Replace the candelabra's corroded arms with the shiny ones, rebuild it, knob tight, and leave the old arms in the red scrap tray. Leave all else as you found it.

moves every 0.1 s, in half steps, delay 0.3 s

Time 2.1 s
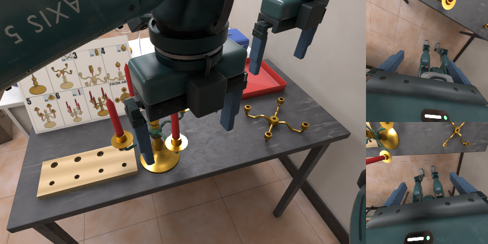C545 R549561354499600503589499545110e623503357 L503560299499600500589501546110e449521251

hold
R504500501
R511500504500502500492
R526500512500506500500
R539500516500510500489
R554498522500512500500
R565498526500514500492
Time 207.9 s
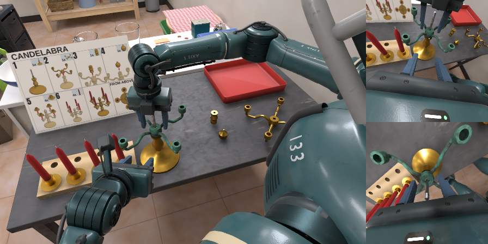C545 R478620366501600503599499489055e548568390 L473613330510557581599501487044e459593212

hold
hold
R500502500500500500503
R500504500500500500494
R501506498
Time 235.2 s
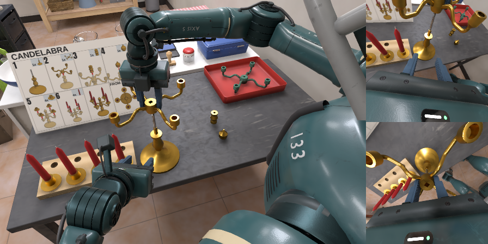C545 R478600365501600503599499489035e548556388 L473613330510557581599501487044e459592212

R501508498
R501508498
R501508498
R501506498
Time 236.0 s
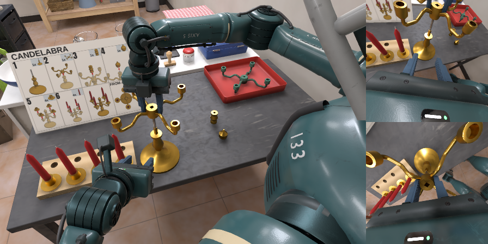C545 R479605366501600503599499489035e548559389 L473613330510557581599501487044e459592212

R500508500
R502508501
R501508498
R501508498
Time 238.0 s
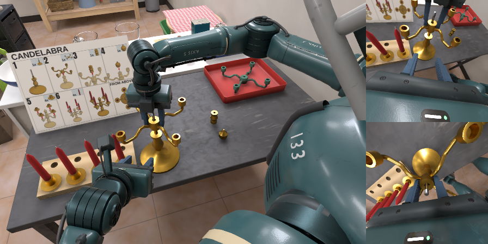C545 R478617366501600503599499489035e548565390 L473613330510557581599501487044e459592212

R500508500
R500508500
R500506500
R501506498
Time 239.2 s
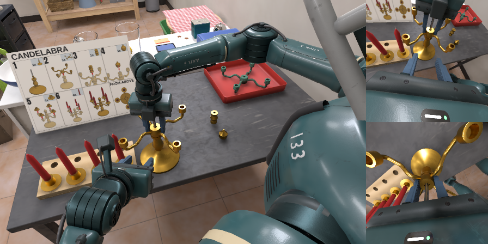C545 R478624366501600503599499489035e548569390 L473613330510557581599501487044e459592212

hold
hold
hold
hold
hold
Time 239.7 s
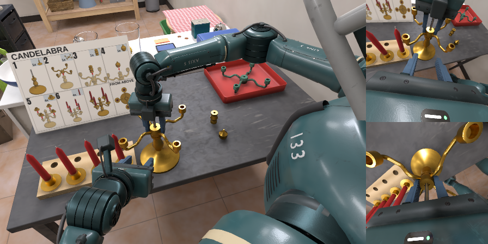C545 R478624366501600503599499489035e548569390 L473613330510557581599501487044e459592212

R500500500500500500518
hold
hold
hold
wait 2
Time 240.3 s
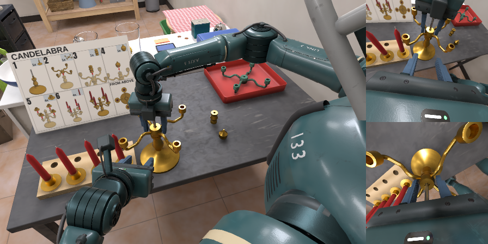C545 R478624366501600503599499489045e548569390 L473613330510557581599501487044e459592212

R503496500
R503488500
R500474500
R500464500
R500456500
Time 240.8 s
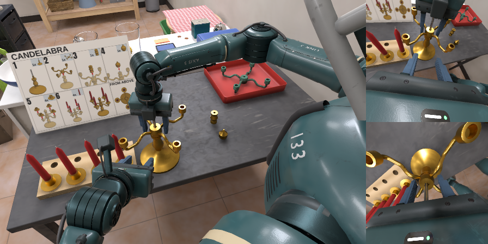C545 R479624366501600503599499489053e548569390 L473613330510557581599501487044e459592212

R500450500
R500448500
R500448500
R500448500
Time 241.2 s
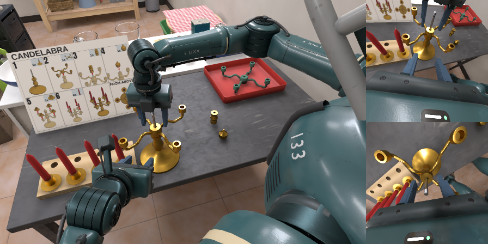C545 R479617366501600503599499489053e549565390 L473613330510557581599501487044e459592212

R502448501
R511454508
R522462517
R537480531
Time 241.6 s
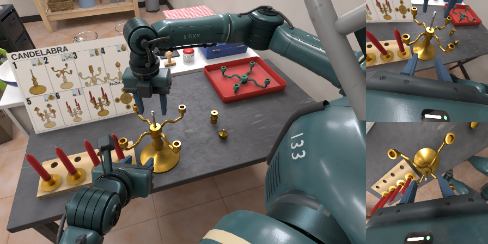C545 R479604366501600503599499489053e548559389 L473613330510557581599501487044e459592212

R549498542
R553508545
R553508545500500500503
R553508545 L504500501
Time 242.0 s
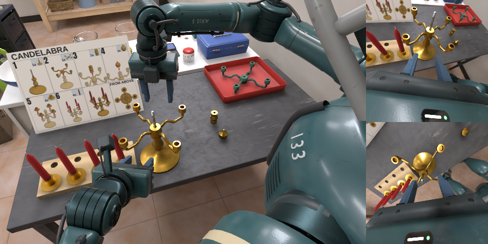C545 R485597371501600503599500489053e553555393 L473613330510557581599501487044e459592212

R553508545498500499494 L510502503500502500500
R555506544 L520506507500506500500
R553506543 L527508511500508500500
R553508543500500500500 L536510512500510500500
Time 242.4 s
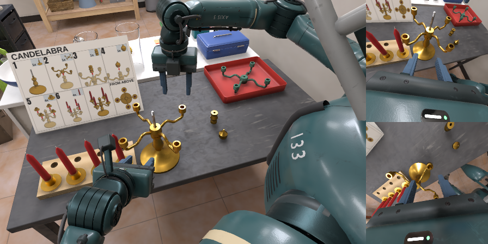C545 R495599380500600503599500489056e565557401 L473613330510557581599501487044e459592212

R553508545 L542512514500512500500
R552510544 L544512515500512500500
R550516543 L544512515500512500500
R549524542500500500503 L540510517500512500500
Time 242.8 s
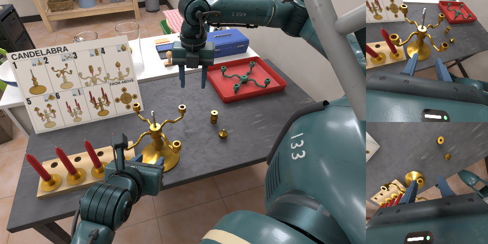C545 R507600389500600502599500490050e578559407 L479615332515557581598501481044e459597215

R547532538 L536510522500510500500
R540542533 L526508525
R531550529501500498496 L518506526
R523556520 L512504527
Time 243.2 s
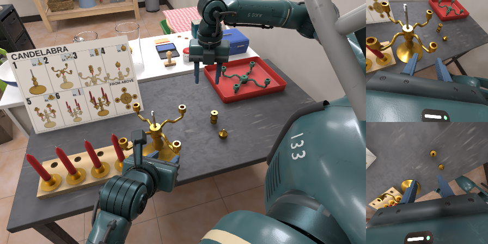C545 R518604399500600502599500490052e591562410 L488618336522557579596501472044e459604222

R516560515 L509504527
R514560511e517516500 L508502526
R511556508 L507500523
R506548505 L505502516
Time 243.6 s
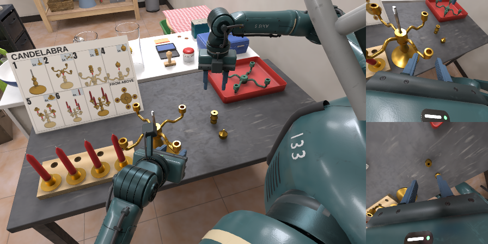C545 R526615405501600503599500490049e599567411 L493619342524557579595501470044e460611230

R503544502 L503500510
R500540503 L502500504
R500540503
R500542500 L500500500
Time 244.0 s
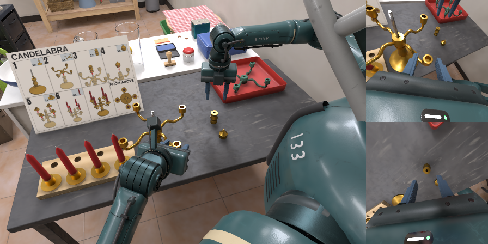C545 R528628407501600503599499490049e602571411 L495620347524557579595501470044e460614237

R500542500
R500540500
R502540501
R500536500
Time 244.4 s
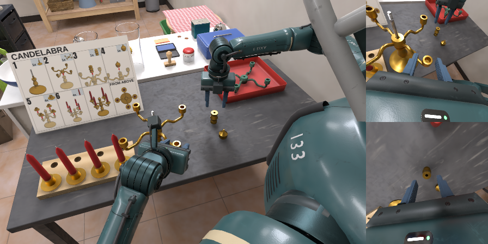C545 R528637407501600503599499490049e602575411 L495620347524557579596501470044e460615237

R500530500
R500522500
R500512500
R500504500
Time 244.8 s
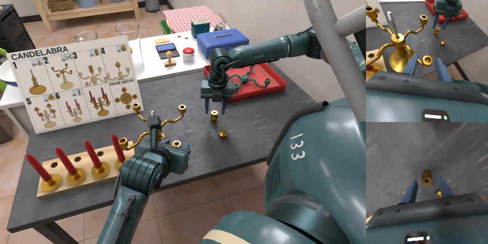C545 R528645408501600503599499490049e601578410 L495619347524557579596501470044e460615237

hold
hold
R498500499500500500493 L500500500500500500491
R498502499500500500460 L500500500500500500460
R498502499500500500460 L500500500500500500460
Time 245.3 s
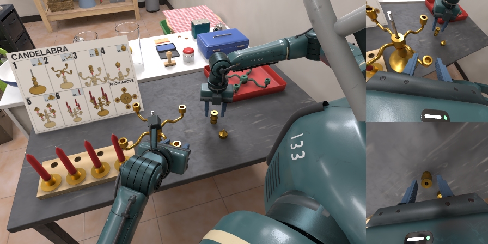C545 R528648407501600503599499490049e601580410 L495619347524557579596501470044e460615237

R500500500500500500460
hold
hold
hold
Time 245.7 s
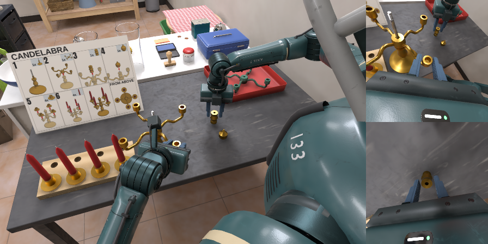C545 R528648407501600503599499490036e601580410 L495620347524557579596501470028e460615237

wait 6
R500494500
R500486500
R499472502
R499460502
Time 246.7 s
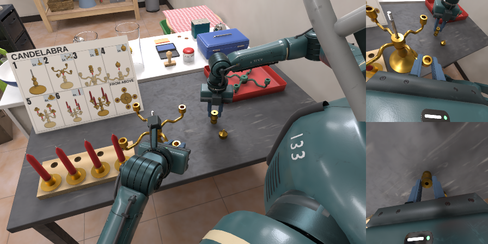C545 R528648407501600503599499490027e601580410 L495620347524557579595501470023e460615237

R500450500
R498444499
R498440499
R500442500
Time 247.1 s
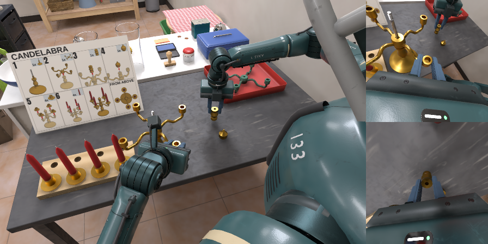C545 R528644408501600503599500490027e601578410 L495620347524557579596501470023e460615237

R498442499
R497442498
R493442492e492472501
R490442490
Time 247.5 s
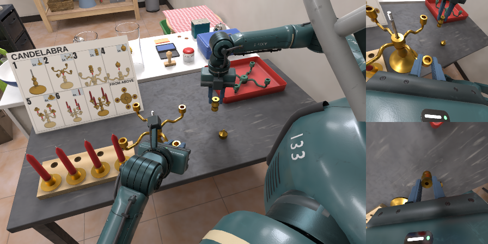C545 R528630407501600503599500490027e602573411 L495620347524557579595501470023e460615237

R487440488
R484440485
R481438486
R478440483
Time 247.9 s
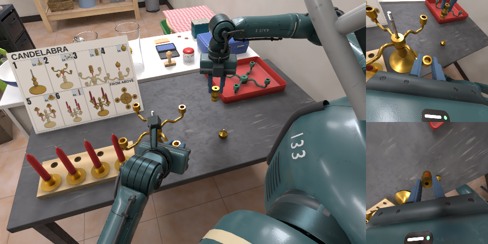C545 R527617406501600503599500490027e600568411 L495619347524557579596501470023e460614237

R474440481
R474444478
R469448474
R465454471
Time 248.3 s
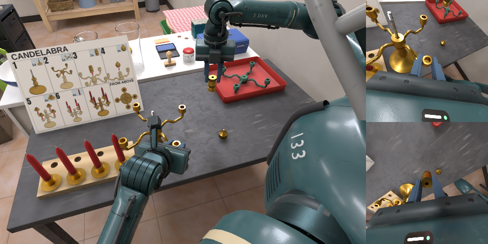C545 R523606403501600503599499489027e595562410 L495620347524557579596501470023e460614237

R464464468e460468487
R461472468e464458485
R458480466
R457486465
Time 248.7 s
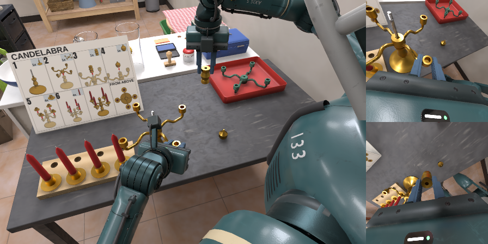C545 R516593397501600503599499490027e587557409 L495620347524557579595501470023e460614237

R457492465
R457496465499500502500
R455498463
R455500463
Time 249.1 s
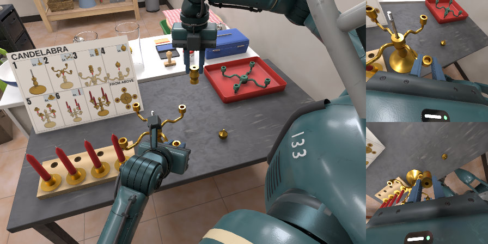C545 R507588389501600503599499490027e577551405 L495620347524557579596501470023e460614237

R455500463e455490473
R455500463
R455498463
R457498465
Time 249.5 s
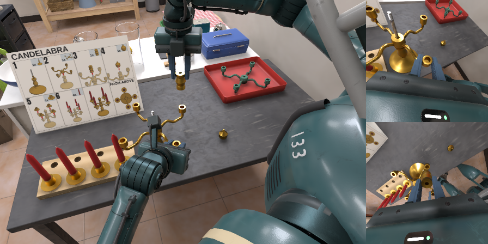C545 R497588381501600502599499490027e567550401 L495620347524557579595501470023e460614237

R457498465
R457500465
R463504469
R473510477
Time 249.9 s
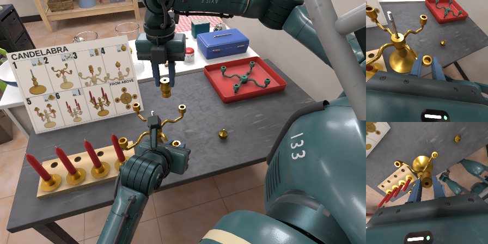C545 R487588373501600502599499490027e557548394 L495620347524557579595501470023e460614237

R484514488
R494516495
R500516500
R502514501
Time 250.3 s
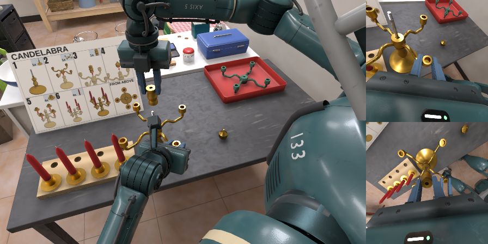C545 R480588367501600502599499490027e549548387 L495620347524557579595501470023e460614237

R502510501
R500506500
hold
hold
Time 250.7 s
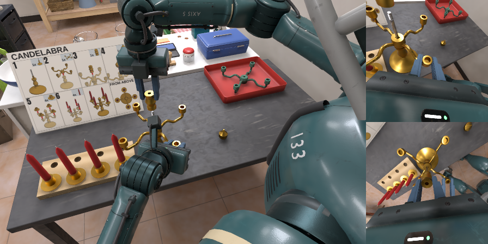C545 R478592366500600502599500490027e549550387 L495620347524557579595501470023e460614237

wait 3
R500500500
R501502498
R503506500
R503506500
R500506500
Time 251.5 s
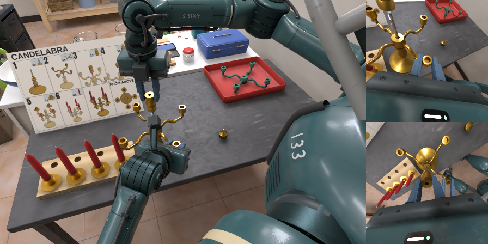C545 R478593366500600502599500490027e549551388 L495620347524557579595501470023e460614237

R500508500
R500508500
R500508500
R500508500
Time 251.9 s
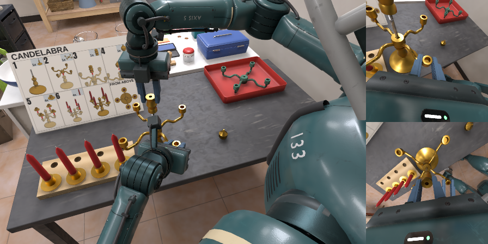C545 R479595366500600502599500490027e549551388 L495620347524557579595501470023e460614237

R500508500
R500510500
R500512500
R500510500
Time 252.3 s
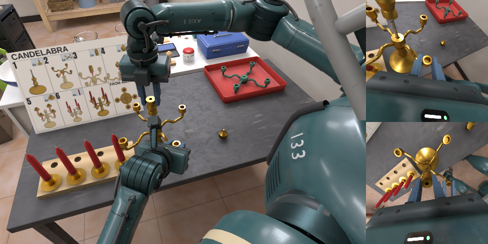C545 R479597366500600502599500490027e549552388 L495620347524557579595501470023e460614237

R500510500
R500510500
R500510500
R500510500
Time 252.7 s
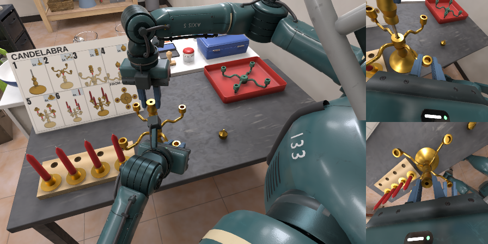C545 R479599366500600502599500490027e549554389 L495620347524557579595501470023e460614237

R500510500
R500510500
R500510500
R501510498
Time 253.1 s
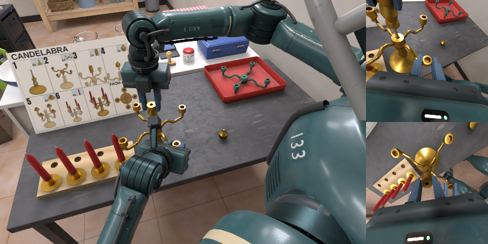C545 R478602366500600502599500490027e549555389 L495620347524557579595501470023e460614237

R501510498
R500510500
R500510500
R500510500
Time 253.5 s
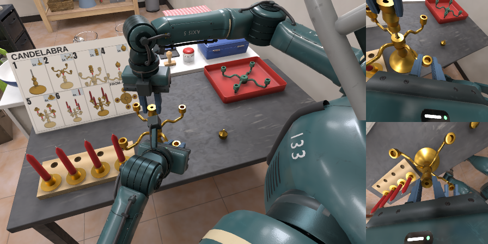C545 R479604366500600502599500490027e549556389 L495620347524557579595501470023e460614237

R500510500
R502510501
R500510500
R500510500
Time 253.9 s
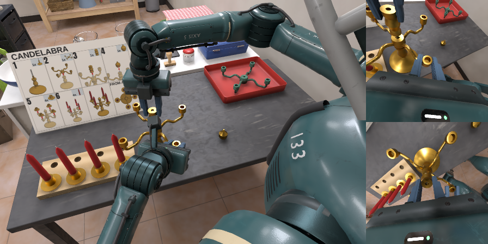C545 R479607366500600502599500490027e549557390 L495620347524557579595501470023e460614237

R500510500
R500510500
R502508501
R502508501
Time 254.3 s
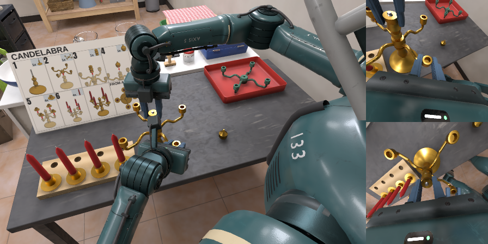C545 R479609366500600502599500490027e549559390 L495620347524557579595501470023e460614237

R500508500
R500498500
hold
hold
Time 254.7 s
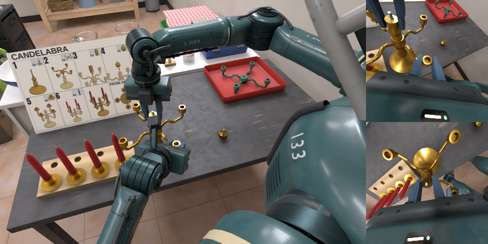C545 R479611366500600502599500490027e549559390 L495620347524557579595501470023e460614237

hold
hold
hold
R502500501500500500520
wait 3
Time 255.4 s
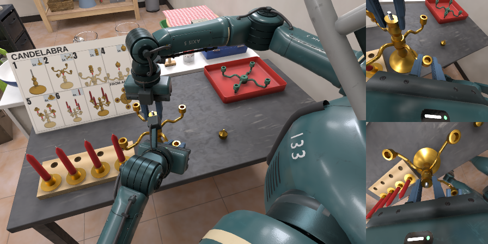C545 R479611366500600502599500490027e549559390 L495620347524557579595501470023e460614237

hold
hold
hold
hold
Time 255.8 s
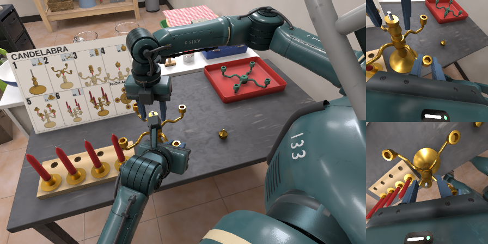C545 R479611366500600502599500490047e549559390 L495620347524557579595501470023e460614237

R500496500
R498488499
R498476499
R500466500500500500505
R500458500
R504456501
R518462506501500498497
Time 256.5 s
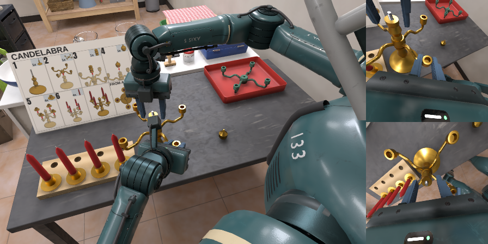C545 R479608366500600502599500490047e549558390 L495620347524557579595501470023e460614237

R536472512
R551488519
R562504524
R565512527
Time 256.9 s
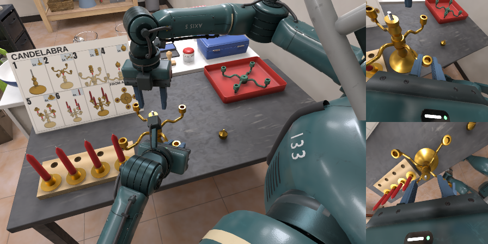C545 R480599366501600503599499490051e550554390 L495620347524557579595501470023e460614237

R565512524
R565510524
R565510527498500499505
R566512525
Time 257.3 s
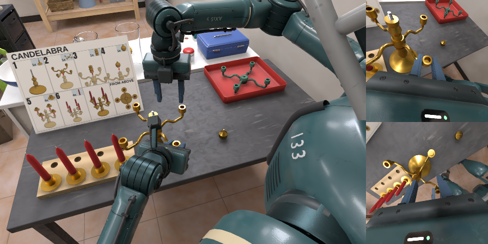C545 R491598371501600503599500490049e561554398 L495620347524557579595501470023e460614237

R566514525
R565514524501498498497
R562516524
R560524523
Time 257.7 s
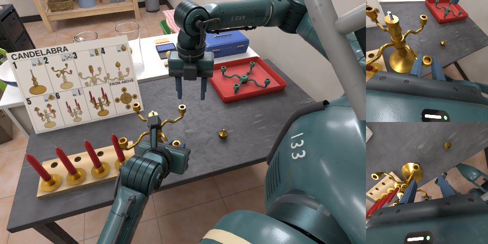C545 R506601376501600502599500490054e575556406 L495620347524557579595501470023e460614237

R556532522
R548542519
R542550514e546518505
R533556510
